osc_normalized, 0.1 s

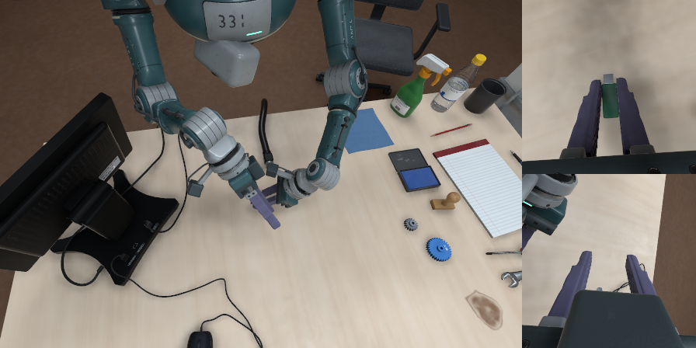R 437 13 208, 48 45 -76, 83 4 55, 40. L 335 7 51, -17 -58 -80, -96 27 0, 17. Camera 625 -62 753, -46 12 -88, 19 98 3

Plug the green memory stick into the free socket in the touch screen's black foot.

[0.000, 0.000, 0.000, 0.000, 0.000, 0.000, 0.00, 0.010, 0.008, 0.007, -0.012, -0.057, -0.043, 1.00]
